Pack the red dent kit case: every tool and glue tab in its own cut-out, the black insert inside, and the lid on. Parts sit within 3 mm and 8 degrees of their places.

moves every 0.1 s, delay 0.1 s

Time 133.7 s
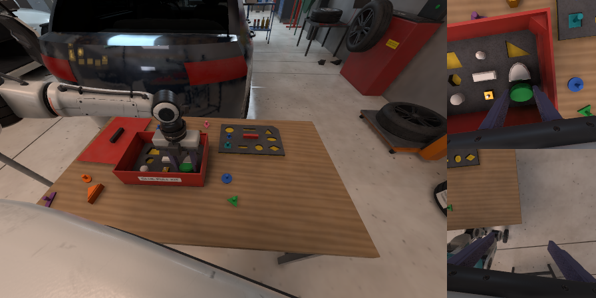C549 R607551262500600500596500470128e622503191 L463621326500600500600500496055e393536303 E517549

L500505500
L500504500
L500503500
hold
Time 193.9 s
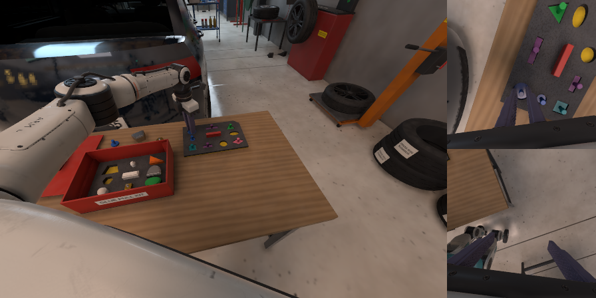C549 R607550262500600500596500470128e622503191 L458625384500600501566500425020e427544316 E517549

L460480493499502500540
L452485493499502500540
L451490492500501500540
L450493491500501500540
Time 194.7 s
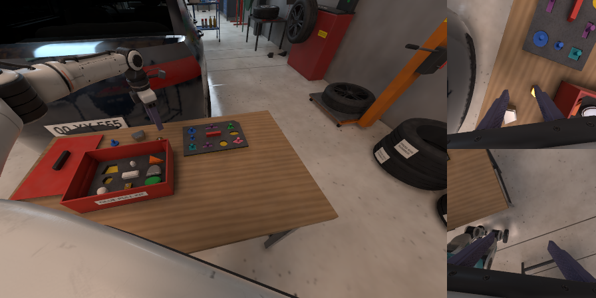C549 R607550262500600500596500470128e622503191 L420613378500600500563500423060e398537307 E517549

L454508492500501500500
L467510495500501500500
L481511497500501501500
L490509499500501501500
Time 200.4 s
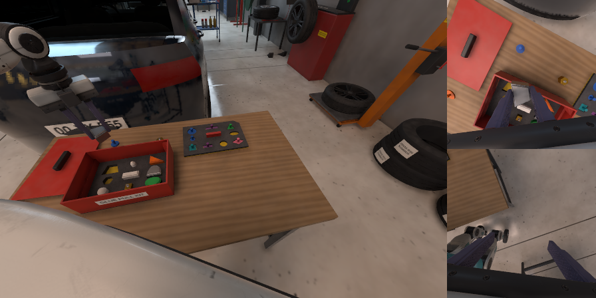C549 R607550262500600500596500470128e622503191 L390592342500600500567500574040e367535271 E517549

L496507486500481500500
L496508487500481500500
L497510487499482499500
L498512488499482499500
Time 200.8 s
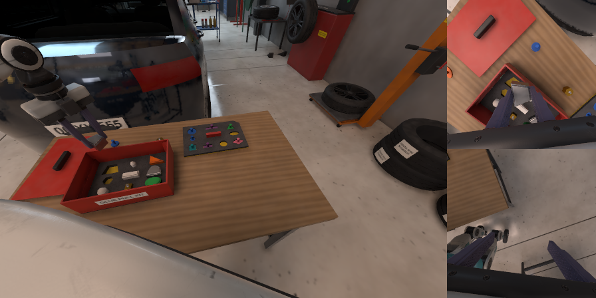C549 R607550262500600500596500470128e622503191 L389596336500600501543499590040e364536265 E517549

L498514489500482500500
L498515490500482500500e498504489
L498517491500482500500e498505491
Re500501500 L499518493500482500500e498504493
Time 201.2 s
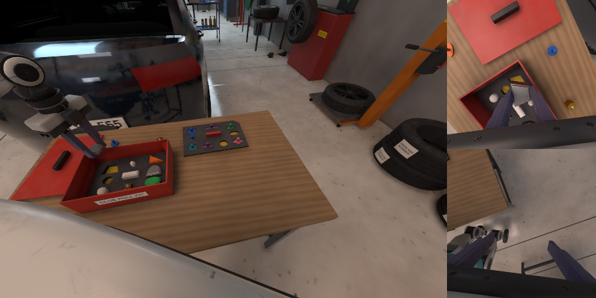C549 R607550262500600500596500470128e622503191 L388603331501600500517500599040e363536260 E517549

L499520494500481500500
L499521496500482500500
L499522496500484500500
L500520498500488500500
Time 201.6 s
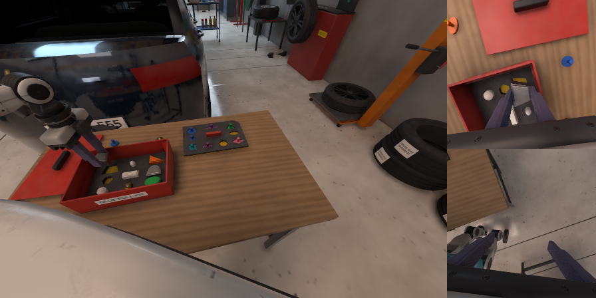C549 R607550262500600500596500470128e622503191 L387613329500600500489500599040e362537258 E517549

L500516499500493500500
L500510500500497500500
L500505500500499500500
hold
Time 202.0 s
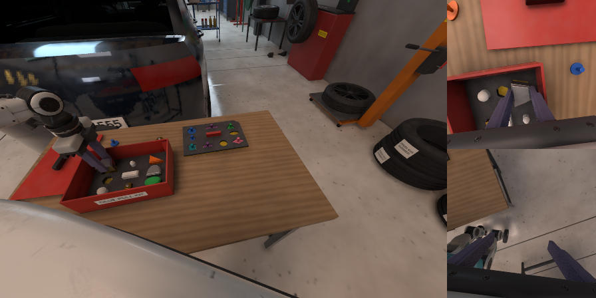C549 R607550262500600500596500470128e622503191 L387619328500600500479500598040e362537258 E517549

hold
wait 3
L501500500500499500500
L501503500
L500504500
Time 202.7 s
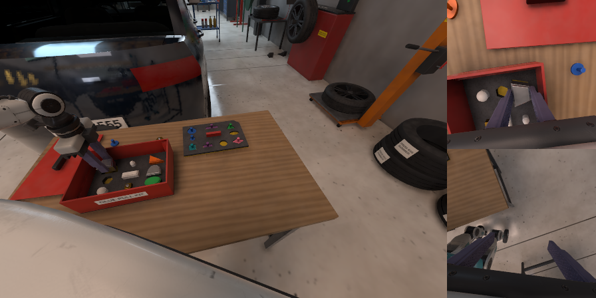C549 R607550262500600500596500470128e622503191 L387620328500600500478500598040e362537259 E517549

L500503500
L500503500
L500503500
L500502500
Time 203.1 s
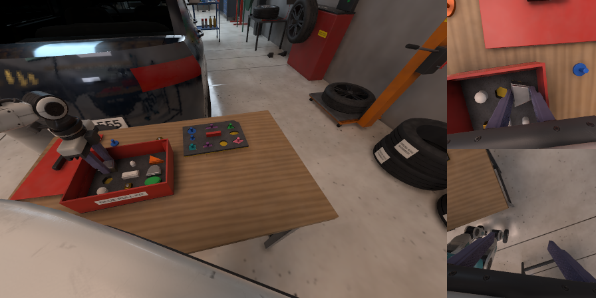C549 R607550262500600500596500470128e622503191 L387622328500600500478500598040e362537259 E517549

hold
L500498500
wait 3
L500502500
L500507500500500500514
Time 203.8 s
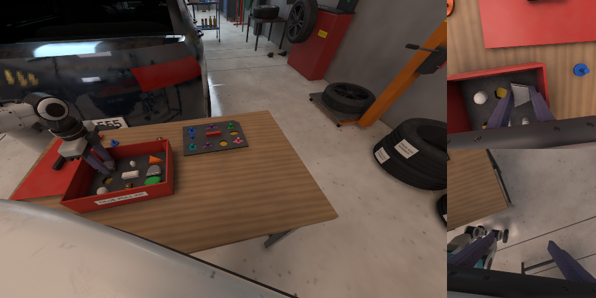C549 R607550262500600500596500470128e622503191 L387623328500600500478500598040e363537259 E517549

L500506500500500500505
hold
hold
hold
hold
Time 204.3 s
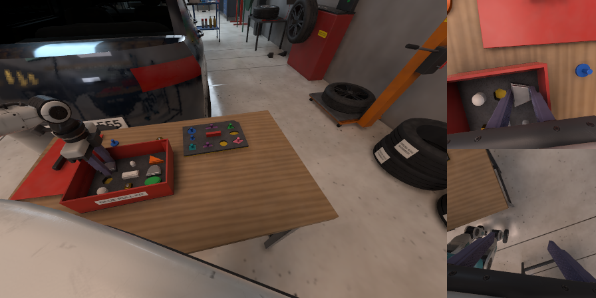C549 R607550262500600500596500470128e622503191 L387625329500600500478500598040e363537260 E517549

hold
hold
hold
hold
L500486499
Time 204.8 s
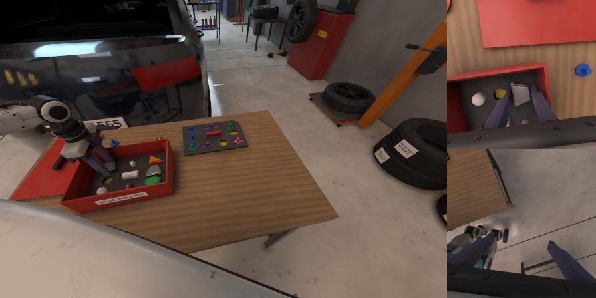C549 R607550262500600500596500470128e622503191 L387625329500600500478500598045e363537260 E517549

L499470498
L493460493501503498500
L486459486501506496500e496505472
L476470476501507495500e496509466
